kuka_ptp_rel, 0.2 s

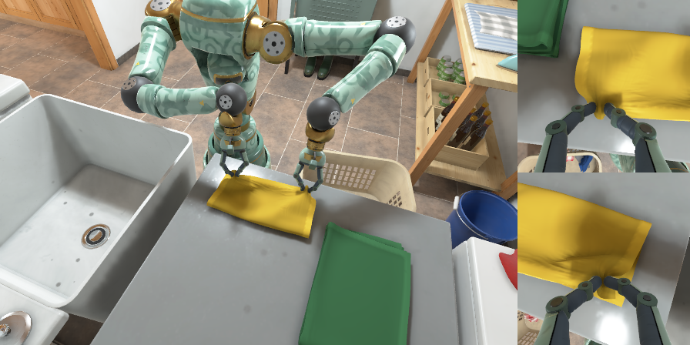R joints 81 -8 -78 92 48 -96 159, 376 175 891, 42 17 -89, 39 -92 1, 1, tips 0 -7 95, 0 5 95. L joints 25 105 -31 127 75 -51 134, 356 344 892, 45 3 -89, 7 -100 0, 4, tips 0 4 96, 0 -11 97. Torso joints 298. Camera 744 366 1405, -59 -21 -78, -35 94 2

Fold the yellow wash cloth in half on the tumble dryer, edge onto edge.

R: PTP_REL {A1 -1.57, A2 -0.19, A3 -1.56, A4 0.12, A5 -1.52, A6 0.91, A7 0.88}
R: GRIP(0.0)
L: PTP_REL {A1 -0.27, A2 1.24, A3 -3.94, A4 0.82, A5 -2.93, A6 3.73, A7 1.82}
L: GRIP(0.0)
